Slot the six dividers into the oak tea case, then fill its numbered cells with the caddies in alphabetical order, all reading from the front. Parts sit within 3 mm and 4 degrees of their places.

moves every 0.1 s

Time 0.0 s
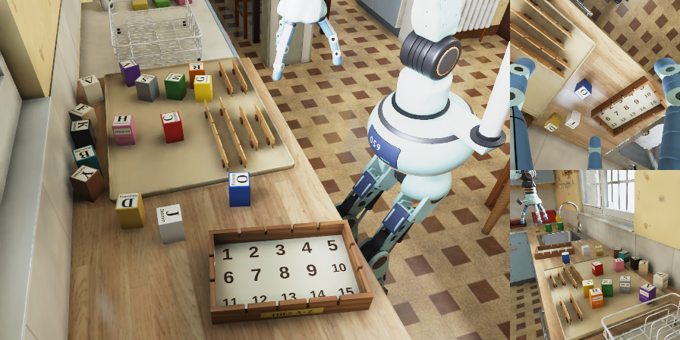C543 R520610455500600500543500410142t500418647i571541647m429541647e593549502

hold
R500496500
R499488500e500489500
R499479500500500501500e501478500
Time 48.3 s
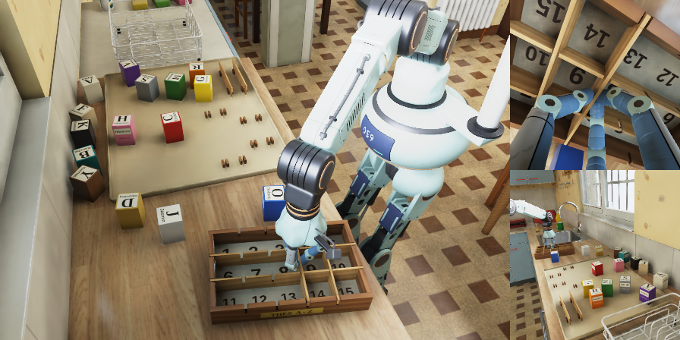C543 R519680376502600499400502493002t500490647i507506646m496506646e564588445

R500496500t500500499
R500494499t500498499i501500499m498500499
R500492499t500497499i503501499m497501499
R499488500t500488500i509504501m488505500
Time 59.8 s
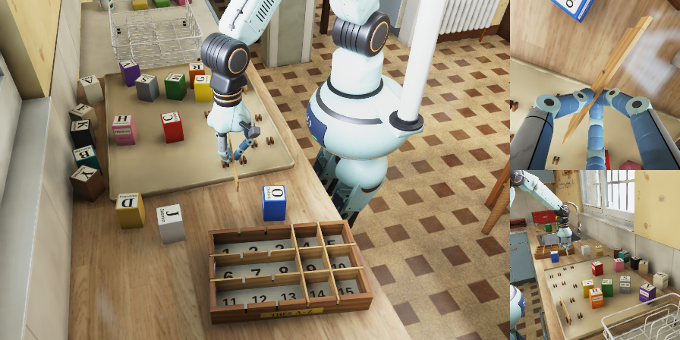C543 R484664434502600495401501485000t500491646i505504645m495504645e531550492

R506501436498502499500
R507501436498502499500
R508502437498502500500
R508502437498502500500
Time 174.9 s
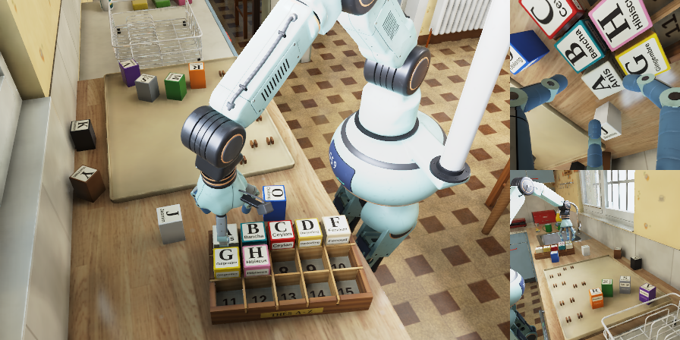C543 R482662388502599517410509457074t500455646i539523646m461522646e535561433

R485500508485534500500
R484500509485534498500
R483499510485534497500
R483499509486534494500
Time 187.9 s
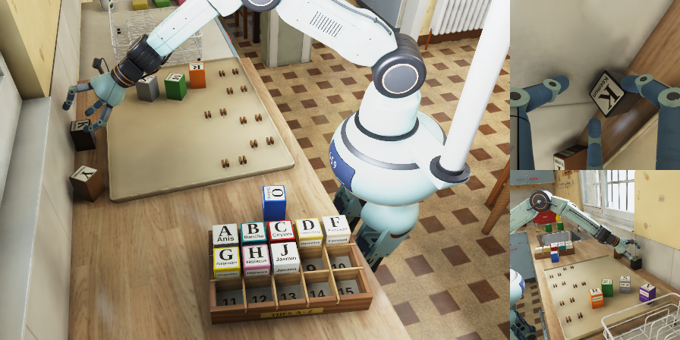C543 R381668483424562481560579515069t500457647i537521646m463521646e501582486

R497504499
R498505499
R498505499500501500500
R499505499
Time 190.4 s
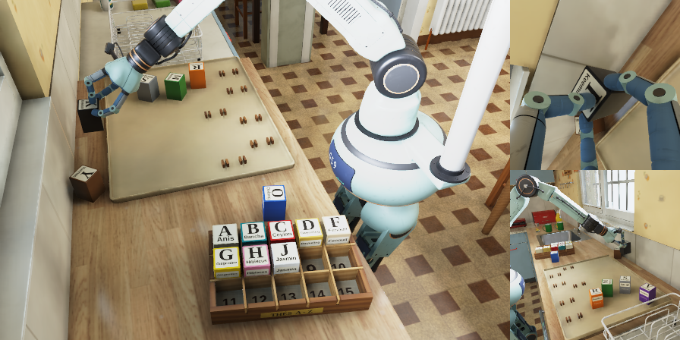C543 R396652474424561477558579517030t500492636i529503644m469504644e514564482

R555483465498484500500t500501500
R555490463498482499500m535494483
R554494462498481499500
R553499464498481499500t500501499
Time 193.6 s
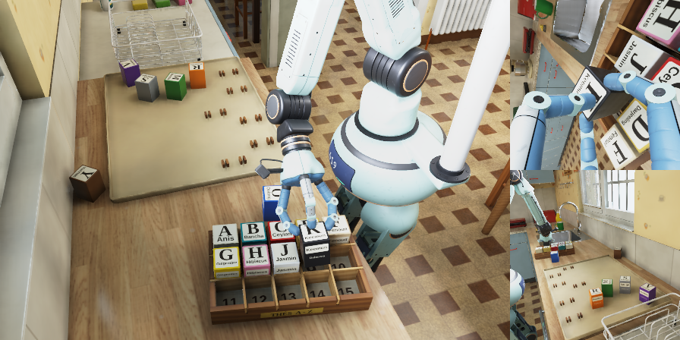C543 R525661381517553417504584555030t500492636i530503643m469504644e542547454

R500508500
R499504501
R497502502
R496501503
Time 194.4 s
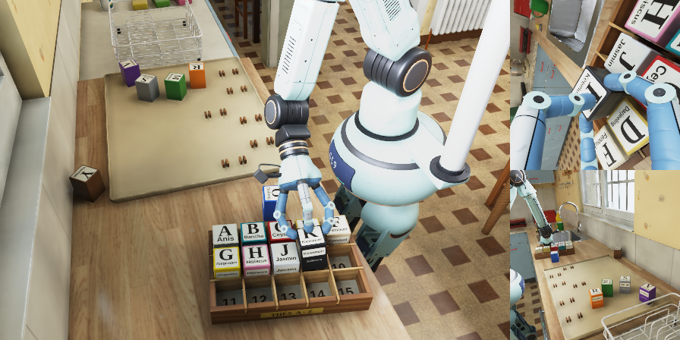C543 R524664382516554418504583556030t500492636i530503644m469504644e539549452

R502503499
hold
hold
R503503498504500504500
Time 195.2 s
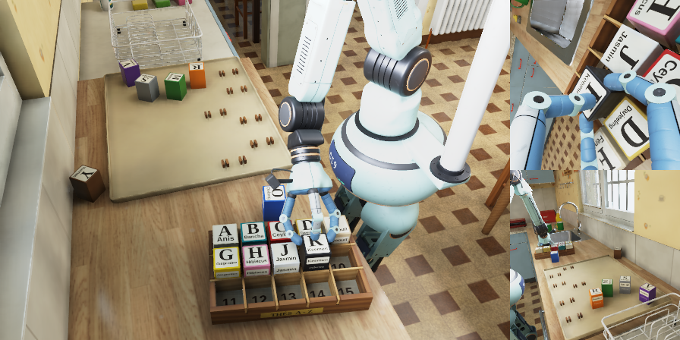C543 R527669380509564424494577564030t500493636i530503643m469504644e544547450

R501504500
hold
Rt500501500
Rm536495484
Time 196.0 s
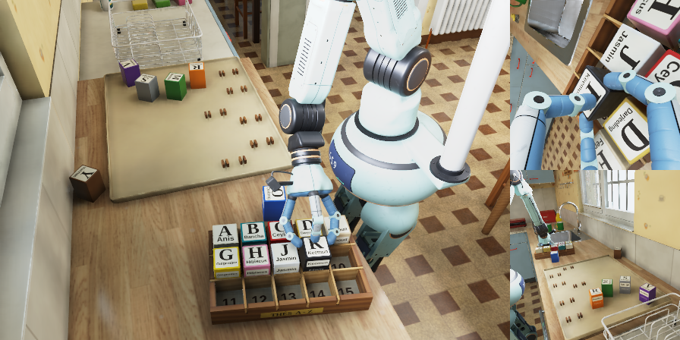C543 R527669379509565424494576564030t500493636i531502644m469504644e544548449

R500494492t500497500i502503500m497502500
R501494494t500495501i503503500m496502500
R501493496t500478507i508512501m491510501
R500491498t500475509i507515502m494514502
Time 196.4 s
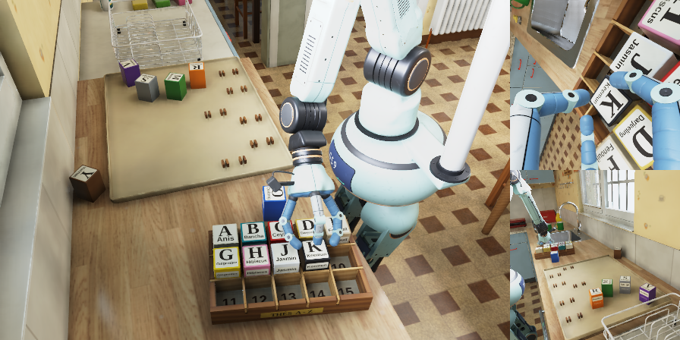C543 R527666377509565424494576564049t500479640i536510645m462510645e546547450

R497487502t500478508i502512502m500511502
R493483509t500487504m503506501
R485484525t500493502i498502501m503503501
R477488541500501500500t500492501i502503501m498504500
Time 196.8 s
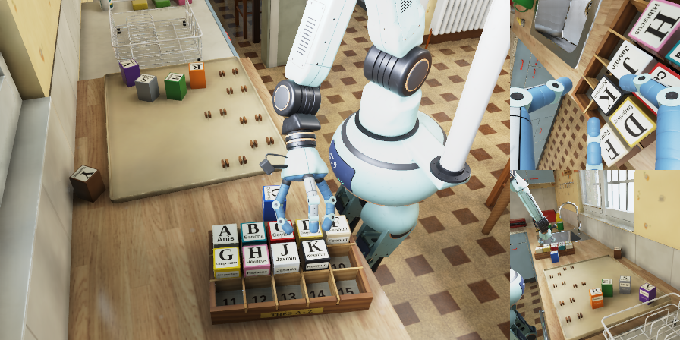C543 R522659384509564424494576564065t500461646i537520647m464520647e550543456

R471495553501502500500i502503500
R469500560502502500500
R468502560502503500500t500498500
R468502555502504500500
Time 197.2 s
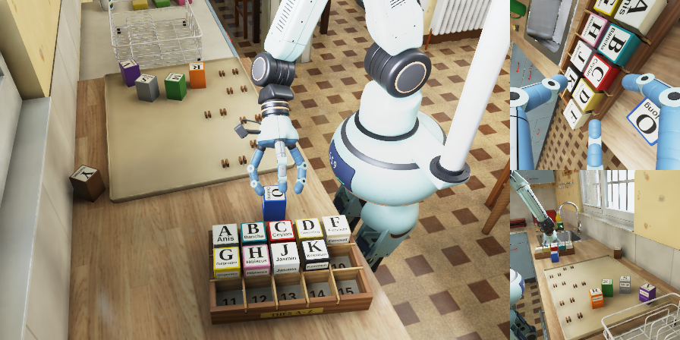C543 R511658406506565425496576565073t500456647i538522646m461522647e547542467

R468501553503504500500
R468500554503504500500
R469500555503503500500
R469500557503504500500
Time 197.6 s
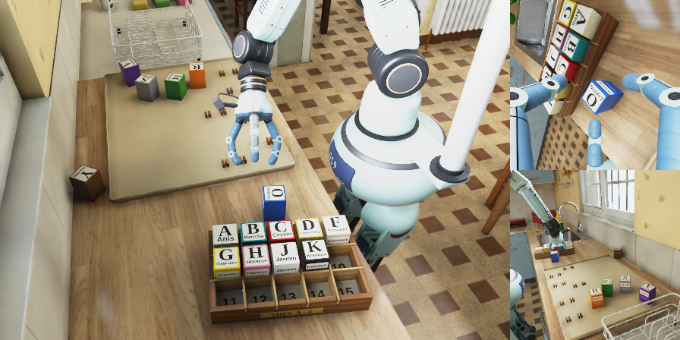C543 R497658429502568426500574568074t500455647i539522646m461522647e543543476

R468501558503504500500
R467502557503504500500
R468500554502504500500
R469497553502504500500
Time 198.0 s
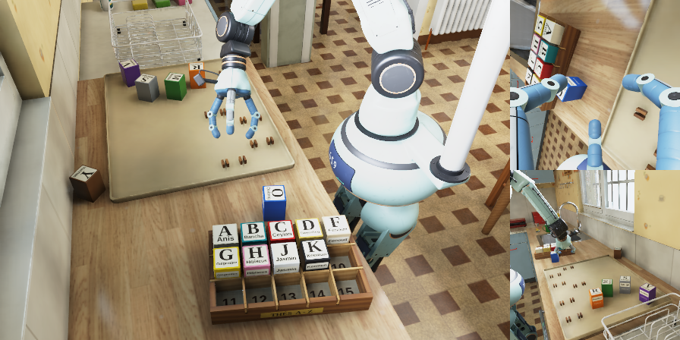C543 R482658456497570429504571570074t500455647i539522646m461522647e537546486

R469497555503504500500
R468499557503504500500
R466501559502504500500
R465502559502504500500
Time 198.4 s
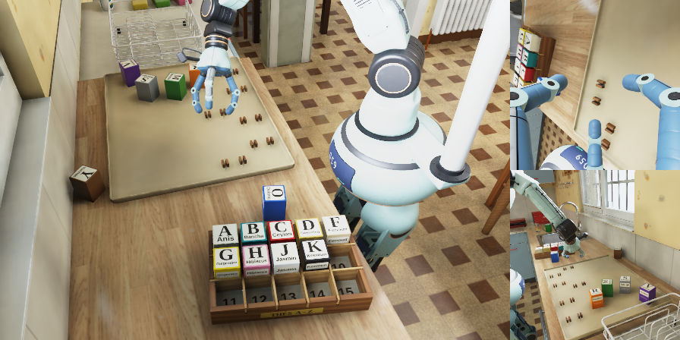C543 R468658481493572431509569572074t500455647i539522646m461522647e530552496

R467503557503504501500
R468503557503504501500
R470503555502504500500
R471503553502504500500
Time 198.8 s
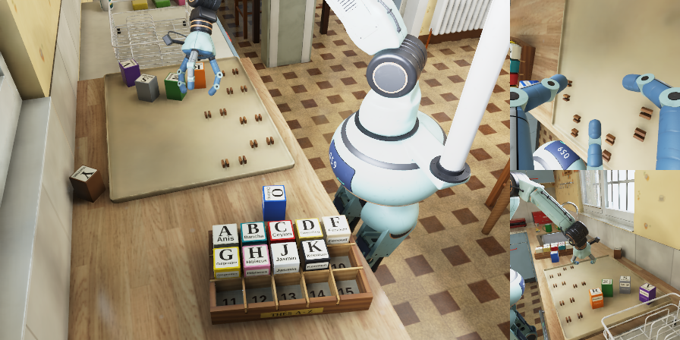C543 R455659506490574434513567573074t500455647i539522646m461522647e523561508

R468502553502504500500
R466500553502504500500
R467499553502504500500
R470499551
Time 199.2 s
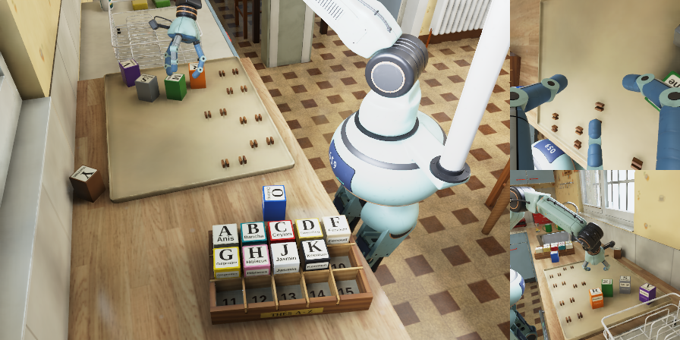C543 R441658529487576437517565574074t500455647i539522646m461522647e516576520

R476504543501502501500
R482511533
R488515522
R493517511
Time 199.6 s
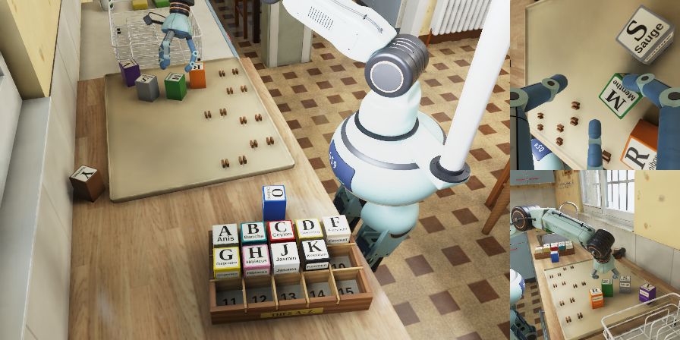C543 R434663542486577437517564575074t500455647i539522646m461522647e511595530

R497511504
hold
hold
hold
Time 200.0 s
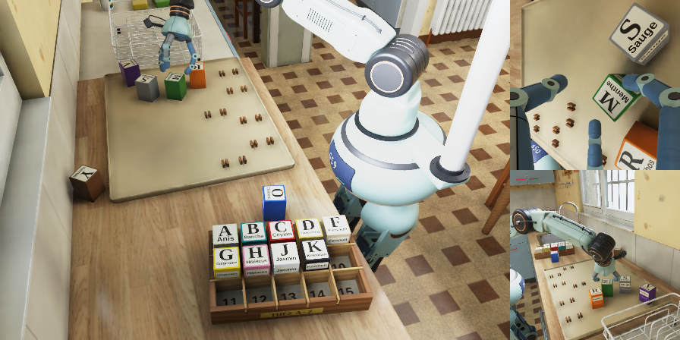C543 R434665542486577437517564575074t500455647i539522646m461522647e510598530

R500509500
R501518500t500504500i497498500m504498500
R501518500t500508499i490494499m510494499
R500512500t500503500i497499500m503498500
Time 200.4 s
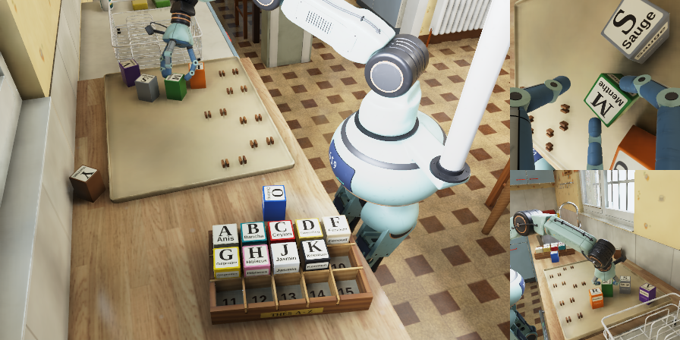C543 R434670542486577437517564575066t500459647i536520646m464520646e509600531

R500506500t500510498i488493497m512493497
Rt500498500i503502500m497502500
R500500500i503502501
R500500500i504504501m496504501
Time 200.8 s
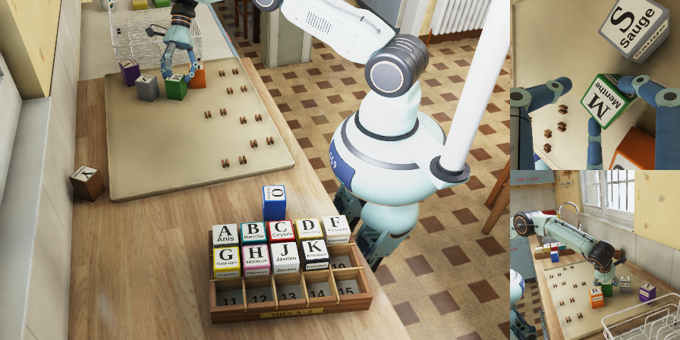C543 R434672542486577437517564575062t500461646i534519646m466519646e509600531

Rt500506501i496498501m505498501
R500500501t500511500i490494500m510494500
R500499502t500512500i490494500m510494500
R500499503t500503500i498499499m502499499
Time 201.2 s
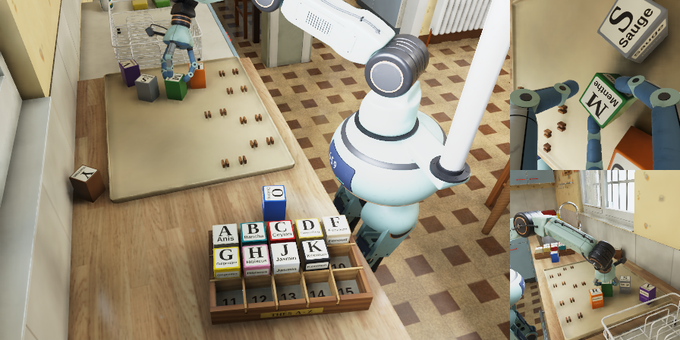C543 R434672543486577437517564575051t500471646i532516648m468516648e509601531

R500499504t500504498i489495496m511495496
R501499504t500513494i476488489m524488489
R501498503t500523489i465481481m535481481
R501490501t500520490i463483480m537483480
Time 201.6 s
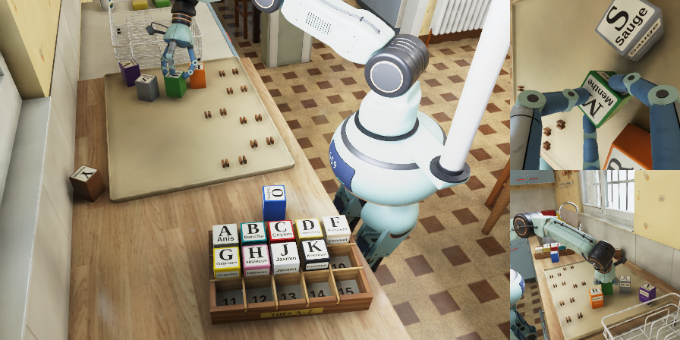C543 R434671544486577437517564575034t500488639i530506644m470506644e509602532

R501480498t500510494i464488481m536488481
R506465489t500502500
R513456479500499500500
R521457467500496500500
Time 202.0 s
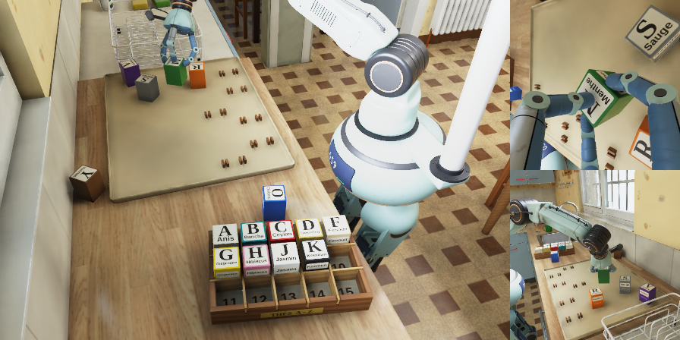C543 R438656538486577437516564575031t500491637i530505644m470505644e513589528

R527467457500493500500i463492482
R530477450499488500500m536492481
R531483446498484500500i463493481
R534488445498480501500
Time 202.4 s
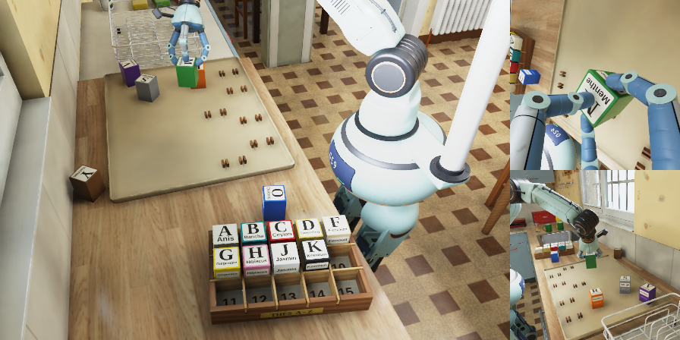C543 R451646516497576435501565576031t500491637i530505644m470505644e520568515

R536492445498478501500m537493481
R536494447498478500500
R535496447498478500500
R535497447498478500500
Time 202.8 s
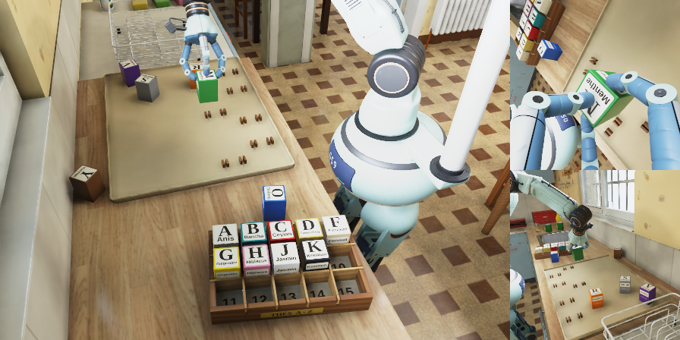C543 R465644496514575435480566572031t500491637i530505644m470505644e525557502

R534498446498478500500
R534500444498477500500
R535502444497478500500
R535501445497478500500i462494481
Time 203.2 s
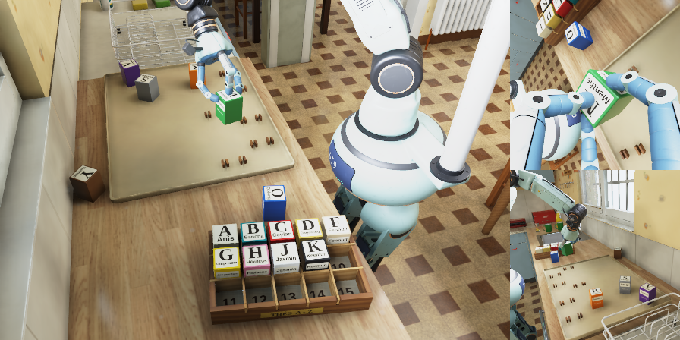C543 R483644470536573442455568558031t500491638i530505644m470505644e530551490

R535500446497478500500
R533500445498478499500m537494481
R532500444498478499500m538494481
R533501443497478499500
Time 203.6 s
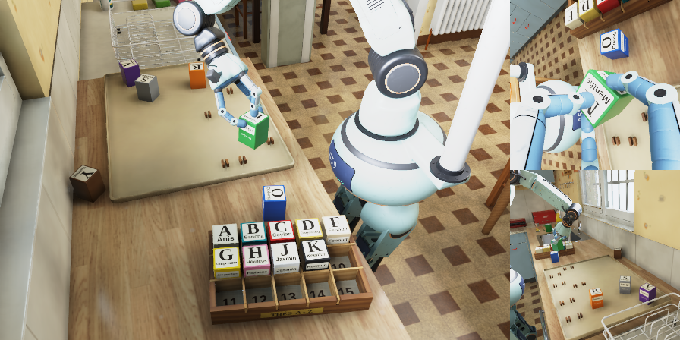C543 R498644446553571454440570539031t500491638i530505644m470505644e534548478

R533501444497479499500t500501500
R533501444498479499500t500501500
R533500443498478499500t500500499
R533499443497478498500t500500499
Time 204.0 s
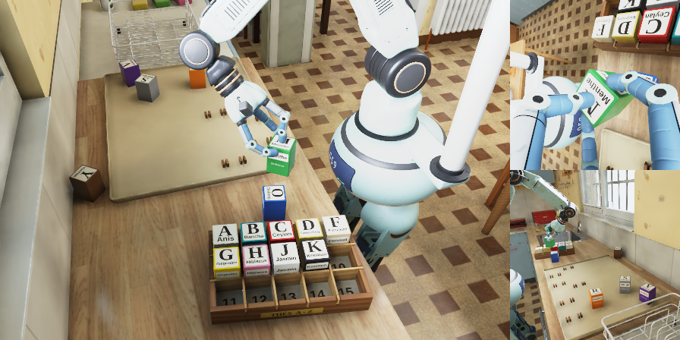C543 R512644423566570472432571516031t500491637i530505644m470505644e536548465

R532499444497479498500t500500501
R533502443497480498500t500500501
R534504442498481498500
R532503441498483499500i461495480
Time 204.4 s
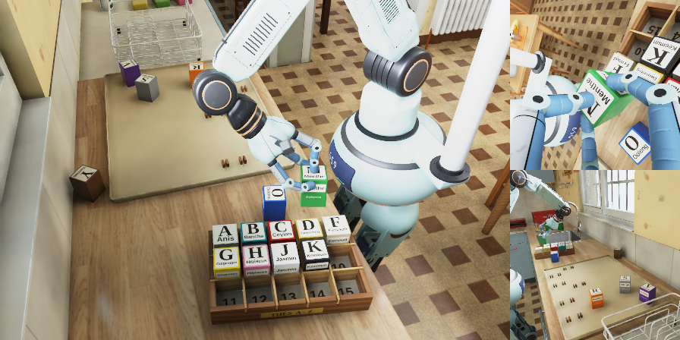C543 R527645399573568492432573493031t500490638i530505644m470505644e537551450

R530503442498487499500
R528510450499492499500
R524517461499496499500
R515520477m539495480
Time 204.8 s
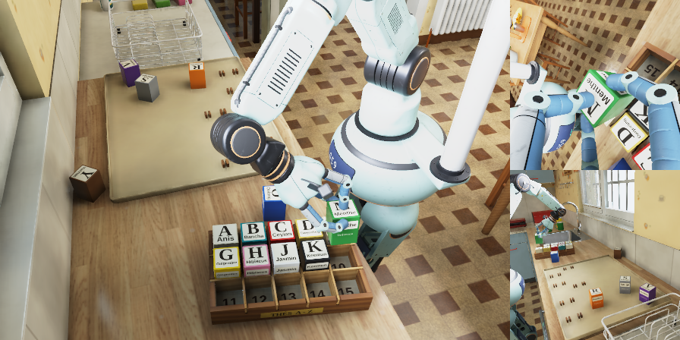C543 R538650380574567500434573485031t500490638i530505644m470505644e538557436

R507519491t500499500
R502512498
hold
hold
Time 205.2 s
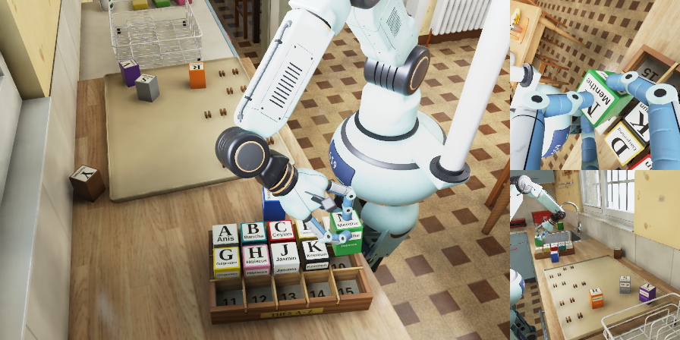C543 R539654379575567499434574485032t500490638i530505644m470505644e537560433

Rt500500501
R500502500
R500510500500500498500
R500518499500499495500
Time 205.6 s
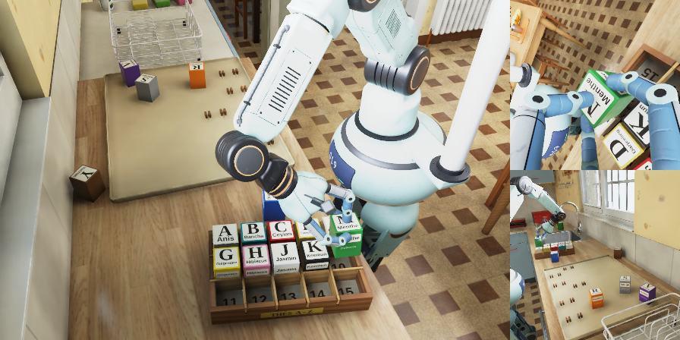C543 R539657379576565499436575485032t500490638i530505644m470505644e537561432

R500519499
R499515499
R500510500i460495480
R499506500
